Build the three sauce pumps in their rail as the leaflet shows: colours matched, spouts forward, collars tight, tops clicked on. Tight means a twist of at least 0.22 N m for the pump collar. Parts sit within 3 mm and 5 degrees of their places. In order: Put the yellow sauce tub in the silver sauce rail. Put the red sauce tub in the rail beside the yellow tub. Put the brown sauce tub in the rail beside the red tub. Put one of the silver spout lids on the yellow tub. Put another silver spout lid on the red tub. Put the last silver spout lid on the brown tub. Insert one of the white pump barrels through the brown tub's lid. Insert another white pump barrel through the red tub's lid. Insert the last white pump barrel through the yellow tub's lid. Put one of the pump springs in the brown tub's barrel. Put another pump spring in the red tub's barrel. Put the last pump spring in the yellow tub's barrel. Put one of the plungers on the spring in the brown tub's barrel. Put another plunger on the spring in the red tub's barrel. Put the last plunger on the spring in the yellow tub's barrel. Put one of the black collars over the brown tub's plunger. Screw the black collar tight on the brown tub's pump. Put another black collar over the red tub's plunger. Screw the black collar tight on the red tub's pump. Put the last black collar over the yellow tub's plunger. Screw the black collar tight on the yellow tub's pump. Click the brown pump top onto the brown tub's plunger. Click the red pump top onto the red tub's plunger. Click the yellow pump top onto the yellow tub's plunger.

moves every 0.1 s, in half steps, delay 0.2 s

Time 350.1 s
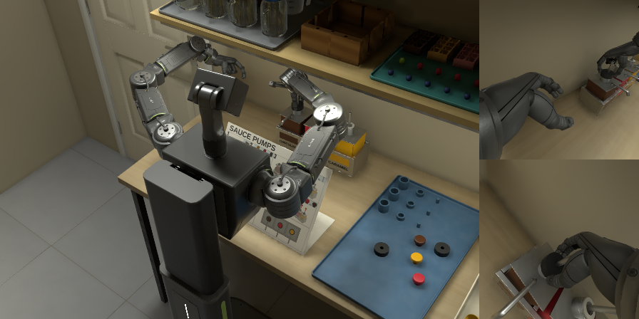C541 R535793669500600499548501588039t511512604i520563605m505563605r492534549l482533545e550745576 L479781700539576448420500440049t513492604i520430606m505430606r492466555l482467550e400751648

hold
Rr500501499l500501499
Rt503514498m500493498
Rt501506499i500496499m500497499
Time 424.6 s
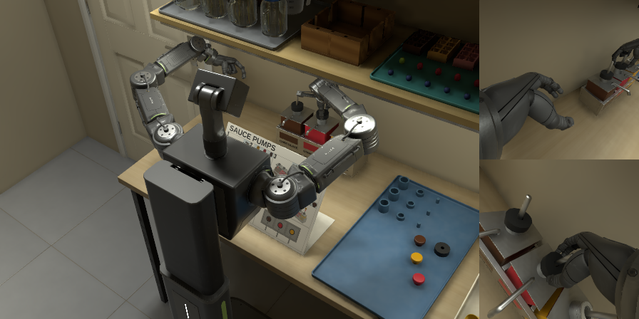C541 R557792652500600499542501591039t511512604i520564605m505563606r492534549l482533545e571743557 L479781700539577449420500440049t513492604i520430606m505430606r492466555l482467550e400751648

hold
Rt504516498r499501499l500501500
hold
R499498498i499493499m500493498
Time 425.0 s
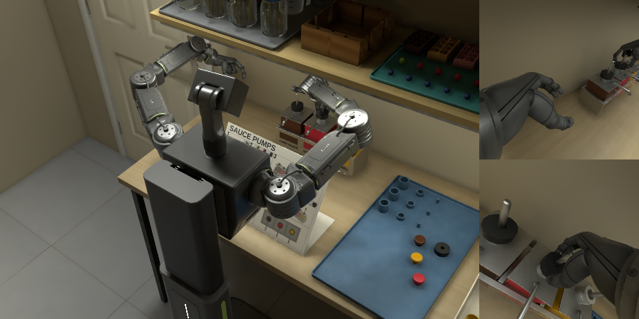C541 R557792652500600500563500577039t511512604i520564605m505563606r492535548l482534543e567741561 L479781700539576448420500440049t513492604i520430606m505430606r492466555l482467550e400751648

Rt501508499i500497500m500497499
Rt499500500i500500499m500501500r501499500l500499500
Rt499499500i500501500
Rt500498500i500501500m500501500
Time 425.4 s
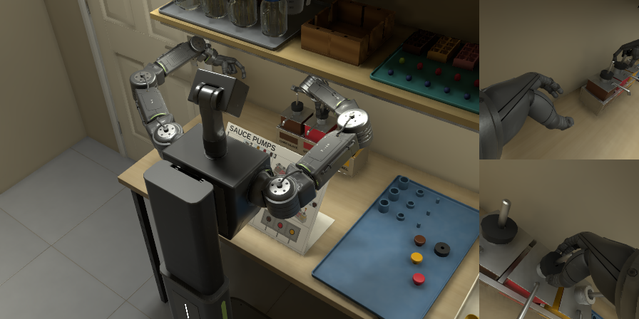C541 R557792652500600500564500577040t512512605i520565605m505564606r491535547l482535543e567741561 L479781700539576449420500440049t513492604i520430606m505430606r492466555l482467550e400751648

Rt500498500i500502500m500502500
Rt500497500i500503500m500503500
Rt501495500i500506500m500509499r500500502l501499502
Rt501497500m500507499r499500504l501499504
Rr500499504l500500504
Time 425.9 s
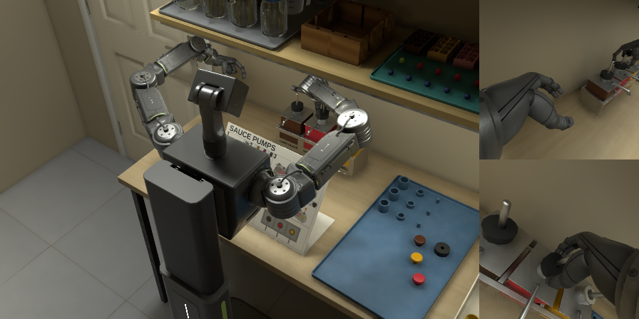C541 R557792652500600500564500577045t511509605i520567605m505566606r492535547l482534543e567741562 L479781700539576449420500440049t513492604i520430606m505430606r492466555l482467550e400751648

Rm500501500l500500502
R500498496500476500500m500499500r500500504l500500501e508500490
R500498496500440500500l500500501e524508477
R501498495500408500500e534520466
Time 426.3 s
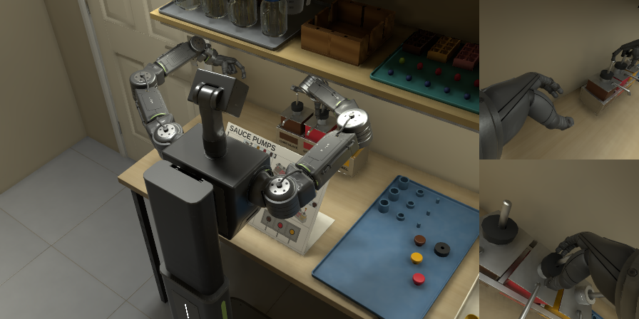C541 R557792652500600500564500577054t512506605i520572605m505573605r492534551l482534547e567741561 L479781700539576449420500440049t513492604i520430606m505430606r492466555l482467550e400751648

R501498495501392502500r500500502l500500501
R502498496501386502500r500500501l500500501
R502496496501386502500l500500501
R503496498504384502500l500500501
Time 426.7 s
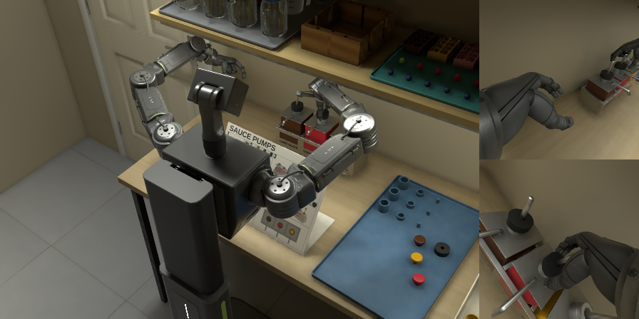C541 R556792652500600499525501597054t512506605i520572605m505572605r492534555l482534548e571743557 L479781700539577449420501440049t513492604i520430606m505430606r492466555l482467550e400751648

R501498497504384502500l501499501
R499498498504406502500
R498500497504442502500
hold
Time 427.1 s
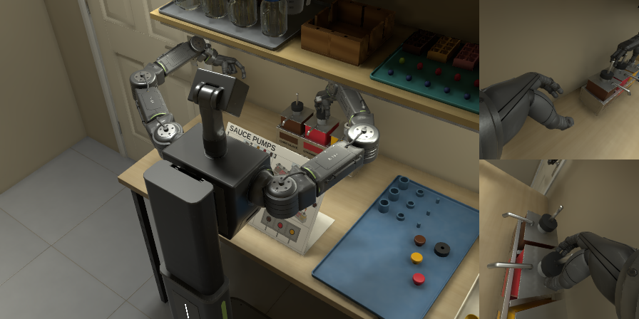C541 R557792652500600499460501592054t512506605i520572605m505572605r492534555l482533549e572752558 L479781700539577449420500440049t513492604i520430606m505430606r492466555l482467550e400751648

hold
R500498496
hold
Rt501503500i500497500m500497500
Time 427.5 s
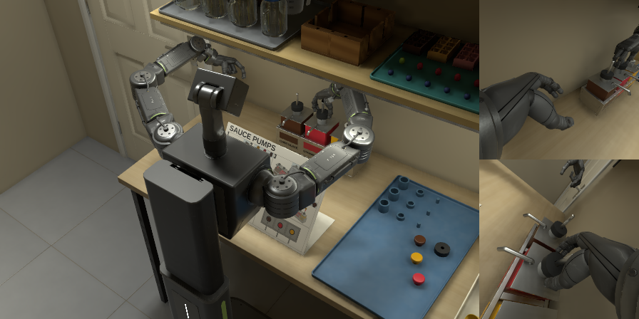C541 R557792652499600500438500579054t512506605i520572605m505572605r492534555l483533550e569755561 L479781700539576449420500440049t513492604i520430606m505430606r492466555l482467550e400751648

Rt501505500i500495500m500495500
Ri500495500
Rt500504500i500495500m500495500
Rt500504500i500495500m500495500
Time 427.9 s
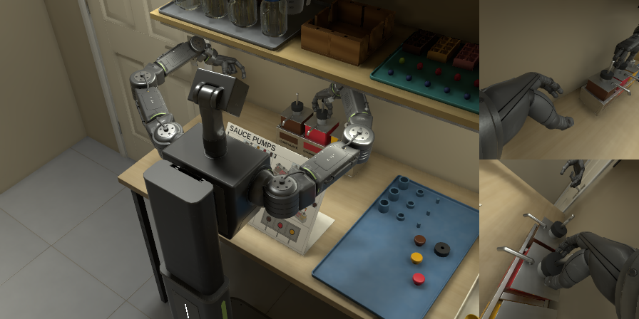C541 R557792652499600500438500579047t513509605i520569605m505569605r492534555l483533550e569755561 L479781700539576448420500440049t513492604i520430606m505430606r492466555l482467550e400751648

Rt500504500i500495500m500498500
R500498496500508500500t500502500i500499500
R501498495499542498500t500508499i499497499m500497499r500500499l500500499e517482481
R501500495499578498500t501514498i499494499m500494499r500500497l500500498e525464464
R501500495500602500500t502515497i499493499m500493498
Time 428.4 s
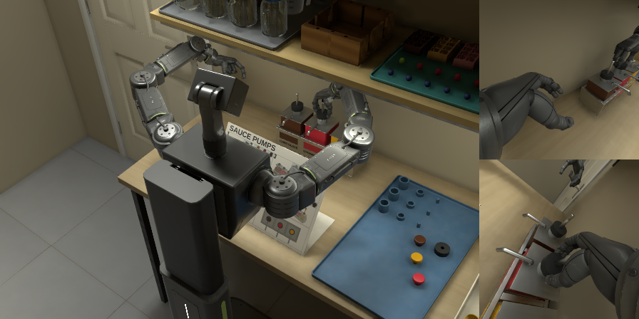C541 R557792652500600500441500581042t513511605i520566606m505566605r492534555l483533550e569755561 L479781700539576448420500440049t513492604i520430606m505430606r492466555l482467550e400751648

R499500494501612502500t502516497i499491499m500492498l501500498
R500500496501614502500i499490499r500500498l501500498
R498500497503616501500t502515498r500500498
R499500498502616499500r500500498l500500498
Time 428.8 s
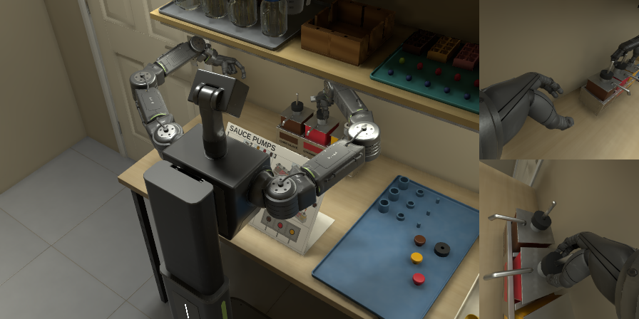C541 R557792652500600499494501600039t512514604i520565605m505565605r492534553l483533547e573748555 L479781700539576448420500440049t513492604i520430606m505430606r492466555l482467550e400751648

R499500498502608499500e456466544
R499500498501576497500t503515498r500500498l500500498
hold
R501500497
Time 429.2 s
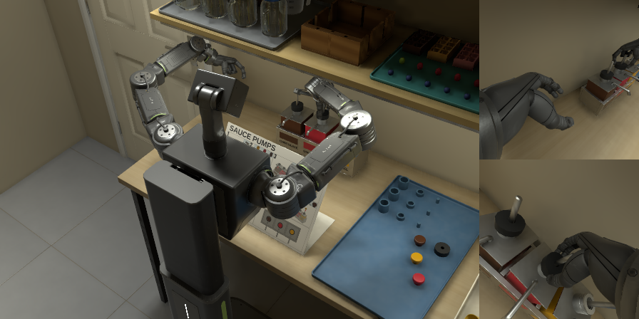C541 R557792652499600500555501584039t511513604i520564605m505565605r492534551l483533545e569740559 L479781700539577449420500440049t513492604i520430606m505430606r492466555l482467550e400751648

R501500497500504500500t504516498i499492499m500493499r500501498l500501499
hold
hold
Rm500494499l500501500
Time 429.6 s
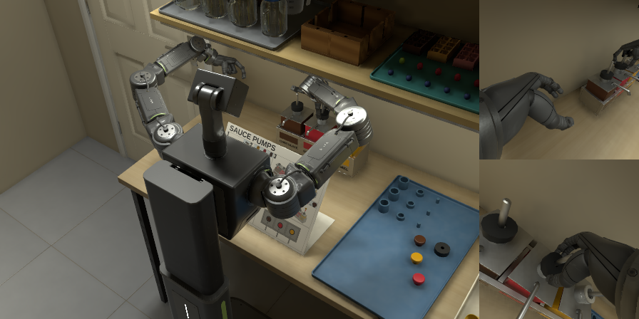C541 R557792652500600500564500577039t512513605i520564605m505564605r492534548l482533544e566739561 L479781700539577449420500440049t513492604i520430606m505430606r492466555l482467550e400751648

Rt502508499i499496499m500497499
Rt500499500i500501500m500500499l500499500
R501500497m500501500l500499500
Rt500499500i500502500m500502500
Rt500498500i500502500m500502500
Rt500497500i500503500m500503500
Rt501494500i500506500m500506500r500500502l500500502
Rt501496500r500499505
R500498496t501498500l500500505
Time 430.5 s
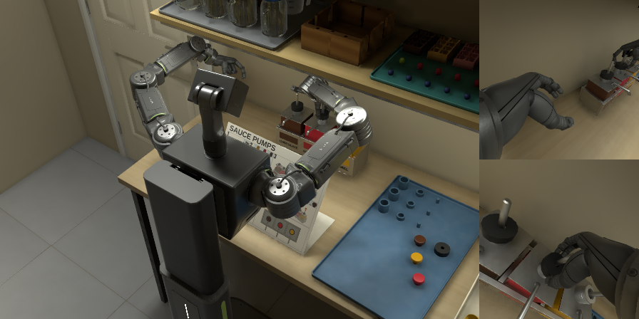C541 R557792652500600500564500577046t512509605i520567605m505567605r492535548l482533543e566739561 L479781700539576448420500440049t513492604i520430606m505430606r492466555l482467550e400751648

Rm501501500
R500498496500476500500t500501500r500500502l500500502
R499498498500440500500l500500501
R501500497500408500500r499500503l501500502
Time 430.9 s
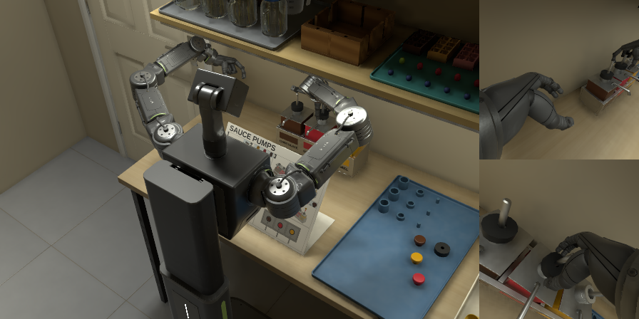C541 R557792652500600500564500577054t513506605i520572605m505572605r492534552l482533548e566739561 L479781700539576449420500440049t513492604i520430606m505430606r492466555l482467550e400751648

R502500496501392502500
R503498498501386502500l500500501e524546481
R503498498503384501500
R502498499504384502500
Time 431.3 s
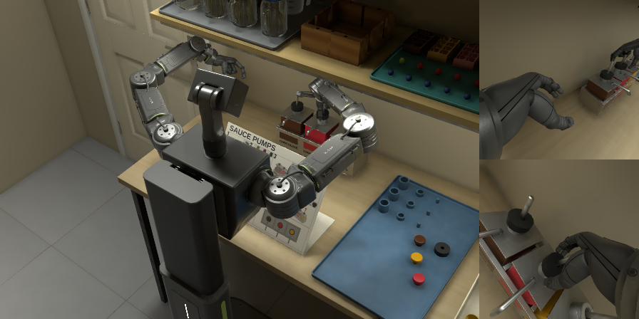C541 R556792652500600499526501597054t513506605i520572605m506572605r491533555l482533550e571743557 L479781700539576449420500440049t513492604i520430606m505430606r492466555l482467550e400751648

R502498499504384502500
R501498497504408502500
R498500497504444502500
hold
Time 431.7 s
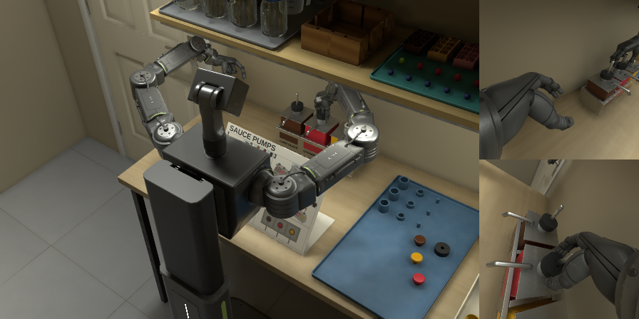C541 R557792652500600499460501592053t513506605i520573605m506572605r491534556l482533550e572752558 L479781700539577449420500440049t513492604i520430606m505430606r492466555l482467550e400751648

R500498496500492500500
R500498496500498500500
hold
Rt500503500i500497500m500497500
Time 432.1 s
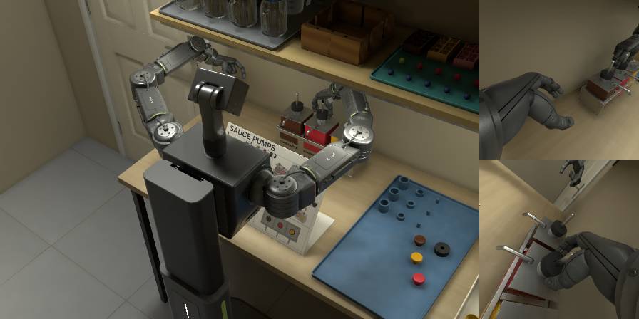C541 R557792652499600500439500579053t513506605i520573605m506572605r491534556l482533550e569755561 L479781700539577449420500440049t513492604i520430606m505430606r492466555l482467550e400751648

Rt500504500i500495500m500495500
Rt500504500
Rt500504500i500495500m500495500
Rt500504500i500495500m500495500
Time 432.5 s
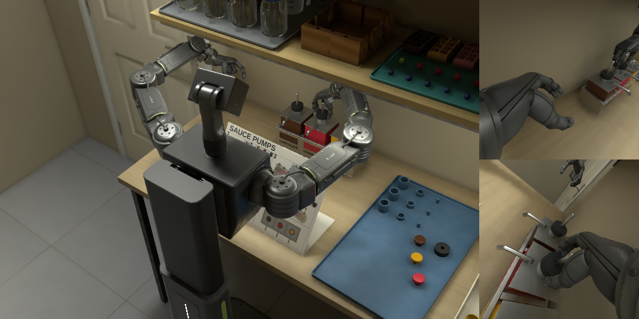C541 R557792652499600500439500579047t513509605i520569605m506569605r491534556l482533550e569755561 L479781700539576448420500440049t513492604i520430606m505430606r492466555l482467550e400751648

Rt500504500i500495500m500495500
R500498496500508500500t500500499i500499500m499500500
R500498496500542500500t500506499i499497499m500498499r500500499e517482481
R500498496499576498500t501513498i499495499m500495498r500500497l501500498
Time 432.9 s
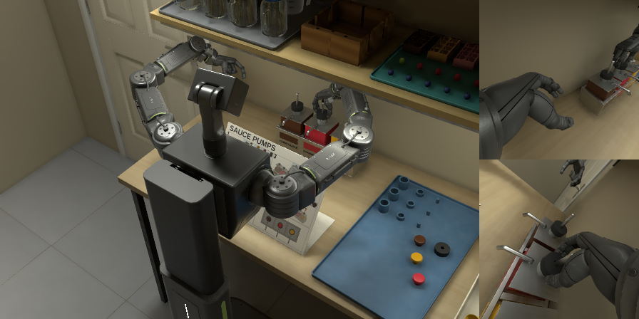C541 R557792652499600500439500579042t513511605i520565606m506565605r491534556l482533550e569755561 L479781700539576448420500440049t513492604i520430606m505430606r492466555l482467550e400751648

R499498494500602500500t502516498i499493499m500493498
R497496495502610499500
R495496496503614501500t503516498i499491499m500493499r500500498l501500498
R496498498503614501500r500500498e475442517
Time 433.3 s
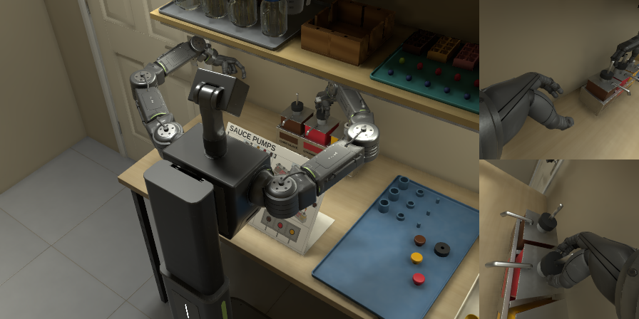C541 R557792652500600499478501597039t511513604i520565605m505564604r491533553l482533548e572750557 L479781700539577448420500440049t513492604i520430606m505430606r492466555l482467550e400751648

R496498498503616501500r500500498l500500498e462450534
R499498498502608499500t505516498r500500498l500500498
R499498498501576497500
Rr500501498l500501498
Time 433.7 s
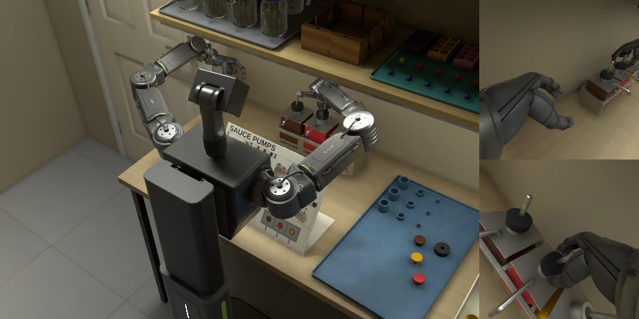C541 R557792652499600500542501591039t510513604i520564605m505564605r491533551l482533546e570740557 L479781700539577448420500440049t513492604i520430606m505430606r492466555l482467550e400751648

hold
R498498497500504500500
Rr500501498l500501499
hold
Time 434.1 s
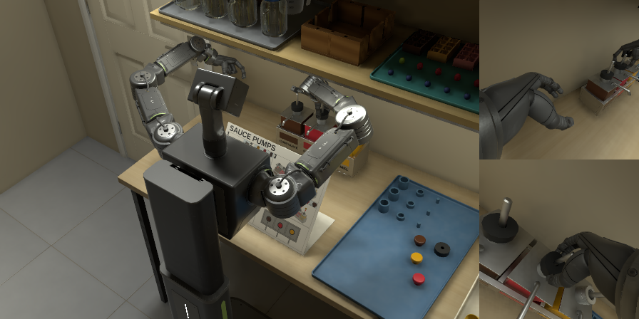C541 R557792652500600500563500578039t512513604i520565605m505564605r492534549l482534544e566738561 L479781700539576448420500440049t513492604i520430606m505430606r492466555l482467550e400751648

Rt504514498
Rt502507499i499496499m500497499r500500501
Rt500499500i500501500m500501500l500499501
hold
Rt500498500i500501500m500501500
Rt500498500i500502500m500502500
Rt501497500i500503500m500503500
Rt501495500i500506500m500507500r500499502l501500501
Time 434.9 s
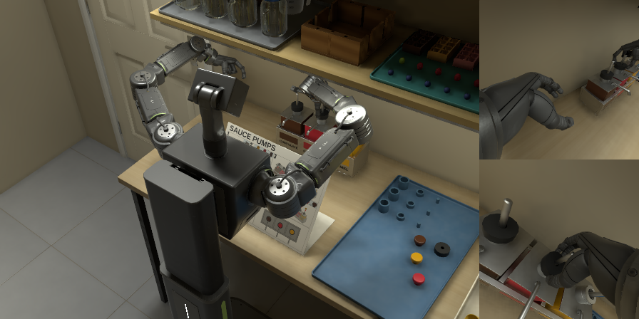C541 R557792652500600500563500577043t511511604i520567605m505566605r492535549l481534544e566738562 L479781700539576449420500440049t513492604i520430606m505430606r492466555l482467550e400751648

Ri500504500r500499504l500500503
Rm500503500r500500503l500499502
Rt500499500r500500502l500500501
R501498497500476500500r500500502l500500501
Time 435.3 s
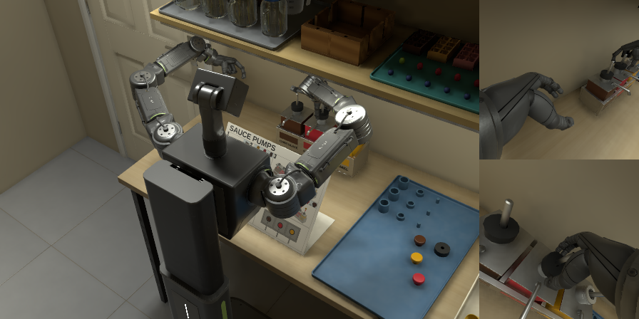C541 R556792652500600500563500577053t512507604i520572605m505572605r492534551l482534546e566738562 L479781700539576449420500440049t513492604i520430606m505430606r492466555l482467550e400751648

R500498496500440500500r500499502
R500498496500408500500r500500502l500500501
R502498496501392502500r500500502l501499503e536538467
R502498496501386502500
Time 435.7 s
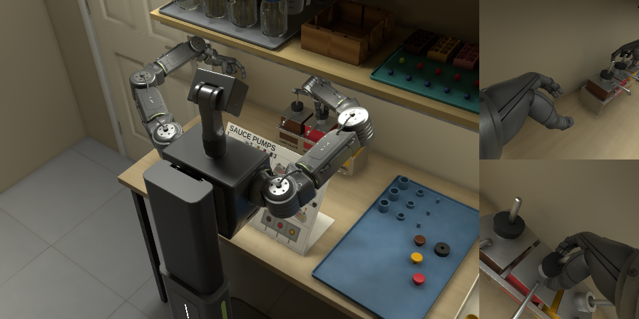C541 R556792652500600499547501588054t512506604i520572605m505572605r492533554l481534547e567739560 L479781700539576448420500440049t513492604i520430606m505430606r492466555l482467550e400751648

R503498498503386501500
R502498499504384502500
R502498499504384502500
R501498497504406502500
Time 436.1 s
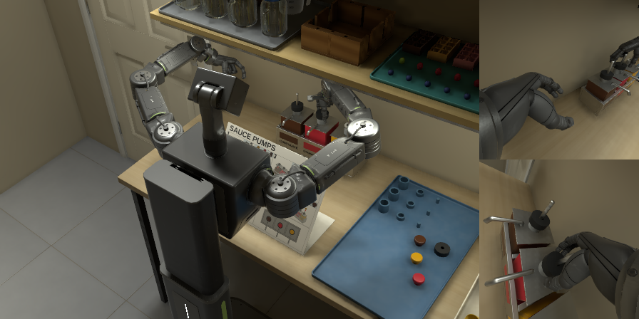C541 R556792652501600498484502599054t512506604i520572605m505572605r492534555l482533550e572745556 L479781700539577449420500440049t513492604i520430606m505430606r492466555l482467550e400751648

R498500497504442502500
hold
hold
hold
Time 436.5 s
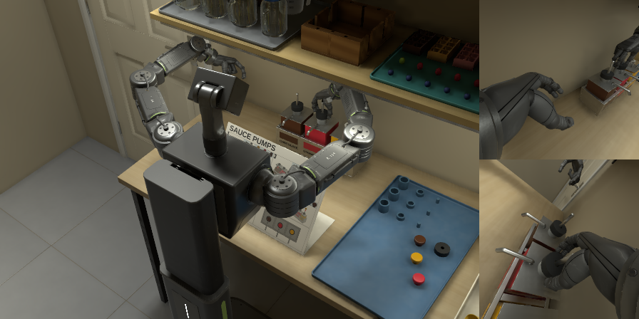C541 R556792652500600500440500580054t512506604i520572605m505572605r492534555l482533550e569754561 L479781700539576448420500440049t513492604i520430606m505430606r492466555l482467550e400751648

hold
Rt500504500i500497500m500497500
Rt500505500i500495500m500495500
Rt500505500m500495500
Rt500505500i500495500m500495500
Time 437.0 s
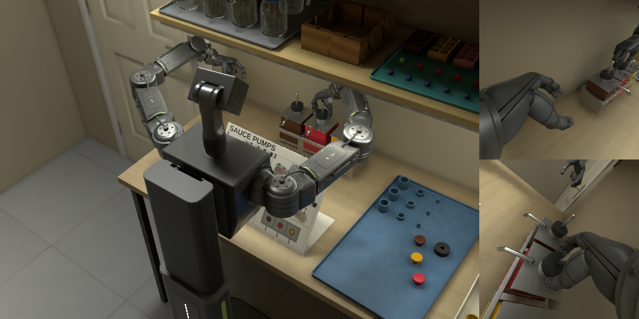C541 R556792652499600500438500579051t512508604i520571605m505571605r492534555l482533550e569754561 L479781700539576449420500440049t513492604i520430606m505430606r492466555l482467550e400751648

Rt500504500i500495500m500495500
Rt500504500i500495500m501500500
Ri499498500m500498500
Rt501510499i499496499m500496499r500501498l500501498
Rt501515498i499494499m499492498r500500497l501500498
Ri499493499l501500498
R500498496500510500500t501516497i499491499m500491498r500500498l500500498
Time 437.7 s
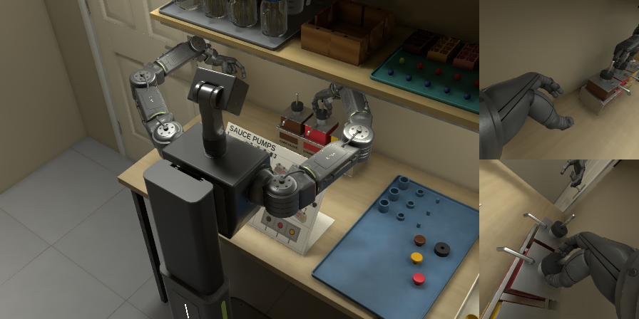C541 R556792652500600500438500579041t512512605i520566605m505566605r492534554l482533549e569754561 L479781700539576449420500440049t513492604i520430606m505430606r492466555l482467550e400751648

R502498496500542500500r500500498l500500498e516482479
R502498496499576498500r500500498l500500498
R503496494500602500500r500500498l500500498
R503496494500612500500
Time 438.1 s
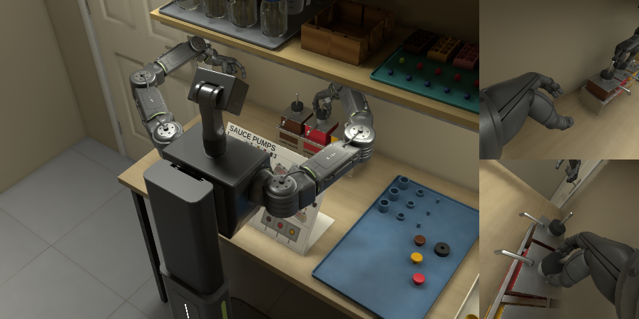C541 R557792652500600500449500586040t512513604i520565605m505565605r492534552l482533546e570753560 L479781700539576448420500440049t513492604i520430606m505430606r492466555l482467550e400751648

R501496495503614501500r500500498l500501498
R500496496503616501500e473438518
R499496498502616499500e460446535
R499496498502608499500r500501499l500501499e452460544
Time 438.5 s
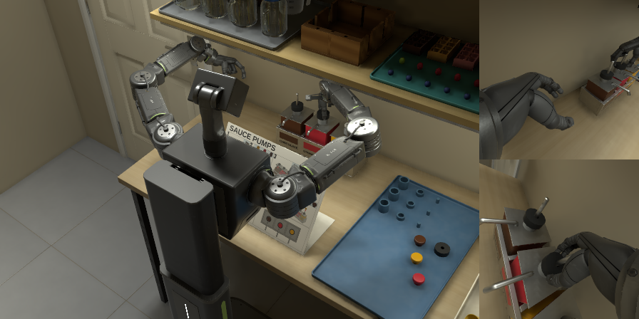C541 R557792652500600499510501599040t512513604i520565605m505565605r492534549l482534544e572744555 L479781700539576448420500440049t513492604i520430606m505430606r492466555l482467550e400751648

R499496498502576499500
hold
hold
Rt504516498m500493499r499501499
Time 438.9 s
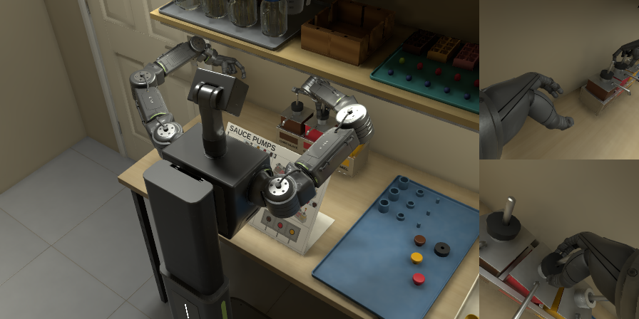C541 R557792652500600500561500579039t511513604i520564605m505565605r492534548l482535543e566736560 L479781700539576448420500440049t513492604i520430606m505430606r492466555l482467550e400751648

hold
hold
hold
hold
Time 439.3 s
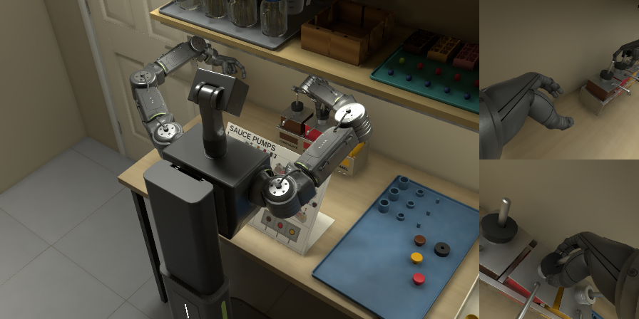C541 R557792652500600500563500577040t512512605i520564605m505565605r491535547l482535543e565736561 L479781700539577449420500440049t513492604i520430606m505430606r492466555l482467550e400751648

R501496497
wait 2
Rt501512498i499495499m500495498
Rt500503500i500499500m500499500
Rt500499500i500501500m500501500
Rt500499500i500501500m500501500
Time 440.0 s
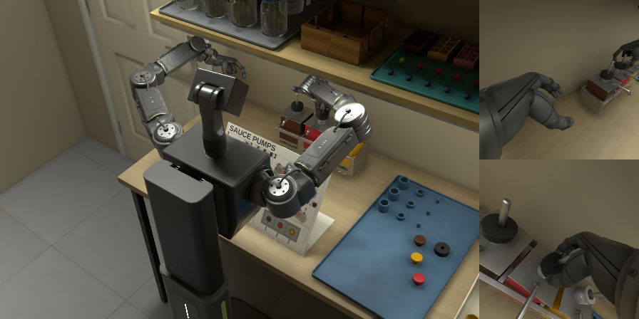C541 R557792652500600500563500577040t513512605i520564605m505565605r491535547l482535543e565736561 L479781700539576449420500440049t513492604i520430606m505430606r492466555l482467550e400751648

Rt500499500i500502500m500502500
Rt501498500i500503500m500503500
Rt501494500i500506500m500506500r500500501l500500501
Rt500495500r500499503l500499503
Rt500498500i500504500
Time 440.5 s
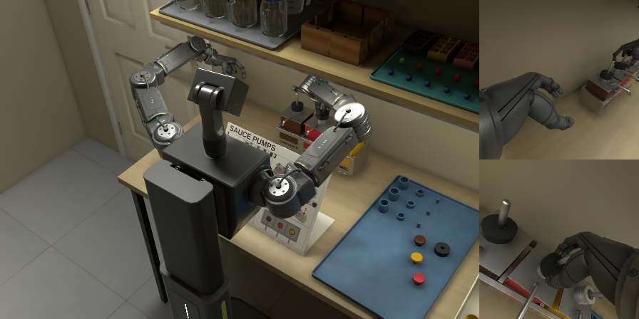C541 R557792652500600500563500577045t512509605i520567605m505567606r491535547l482535543e565736561 L479781700539576449420500440049t513492604i520430606m505430606r492466555l482467550e400751648

Rr500499505l501499504
R498498497500492500500l500500503
R498498497500460500500r500500504
R500498496500424500500l500500501
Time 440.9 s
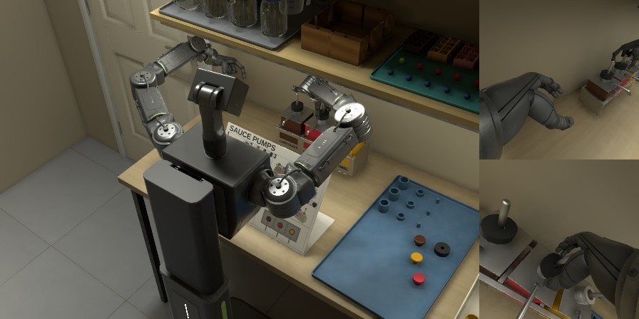C541 R557792652500600500563500577054t513506605i520572606m505572606r491534551l482534546e565736561 L479781700539576449420500440049t513492604i520430606m505430606r492466555l482467550e400751648

R501500495501398502500l501499502
R502500496501388502500e534546471
R502498496503386501500r500500501
R502498499503386501500
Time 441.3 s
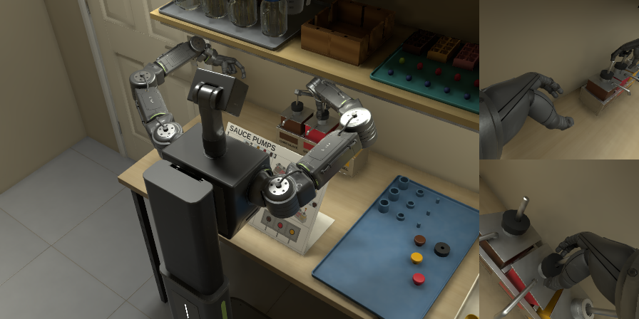C541 R556792652500600499534501594054t513506605i520572606m505572606r491534555l482533549e570739557 L479781700539576448420500440049t513492604i520430606m505430606r492466555l482467550e400751648

R502498499504384502500
R501498497504392502500
R500498496504424502500
hold
